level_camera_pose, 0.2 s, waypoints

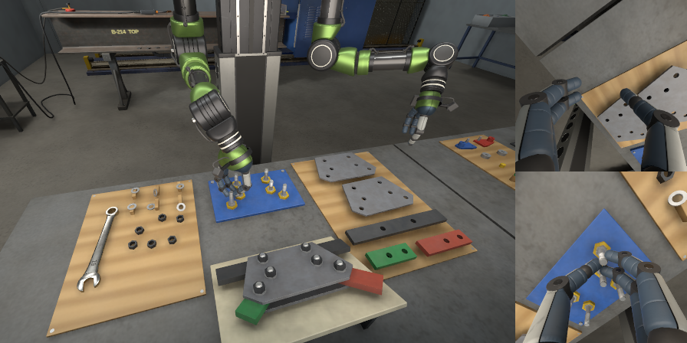R -50 478 492, -7 100 -2, -91 -5 41, 0, tips 0 -8 145, 12 14 147, -12 5 145. L 532 406 713, 0 100 0, -32 0 -95, 55, tips 0 37 146, 12 -36 146, -12 -36 146. Base. Camera 537, 2 63 77, 100 -4 0
R487619373493600498409495541000t500500500i500500500m500500500 L633601428500600500468500405055t500500500i500500500m500500500 B500500500

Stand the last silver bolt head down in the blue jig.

R487620373493600498409495541000t500505498i500494498 L633601428500600501468501405054
